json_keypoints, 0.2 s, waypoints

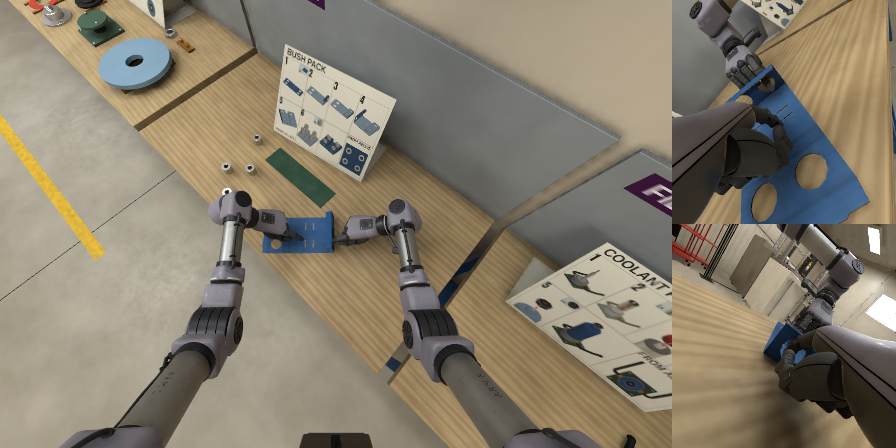R 478 -36 0, -1 38 -92, -1 92 38, 0, tips 33 78 95, 26 110 122, 5 40 64, -11 37 58, -27 36 54. L 494 183 1, 0 -9 -100, 0 100 -9, 0, tips 32 -78 95, 27 -114 120, 5 -40 64, -11 -37 58, -27 -36 54. Base. Head 0 69. Camera 216 0 831, 36 0 -93, 0 -100 0
{"right": {"points": [478.9, -82.2, 110.9, 478.3, -45.3, -3.7, 478.2, -26.8, 4.0], "thumb": [32.6, 78.0, 94.6], "index": [26.4, 109.9, 121.7], "middle": [5.0, 40.0, 63.8], "ring": [-11.2, 37.2, 58.4], "little": [-26.9, 36.3, 54.2]}, "left": {"points": [494.1, 194.1, 120.3, 494.0, 193.0, -0.1, 494.1, 173.1, 1.7], "thumb": [32.3, -78.2, 94.6], "index": [26.9, -114.4, 119.5], "middle": [5.0, -40.2, 64.1], "ring": [-11.2, -37.2, 58.3], "little": [-26.8, -35.8, 54.2]}, "base": [0.0, 0.0, 0.000], "head": [-0.001, 1.200]}

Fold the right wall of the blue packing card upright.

{"right": {"points": [479.0, -70.4, 109.1, 478.5, -30.0, -4.3, 478.4, -11.8, 3.9], "thumb": [32.7, 78.5, 94.4], "index": [26.6, 110.4, 121.5], "middle": [5.0, 40.0, 63.7], "ring": [-11.0, 37.2, 58.4], "little": [-26.7, 35.8, 53.9]}, "left": {"points": [492.8, 190.3, 115.3, 492.8, 192.3, -5.1, 493.0, 172.4, -3.8], "thumb": [32.3, -78.4, 94.4], "index": [25.9, -104.9, 123.0], "middle": [5.0, -40.3, 64.1], "ring": [-11.0, -37.5, 58.8], "little": [-26.5, -35.9, 54.1]}, "base": [0.0, -0.1, 0.000], "head": [-0.003, 1.200]}
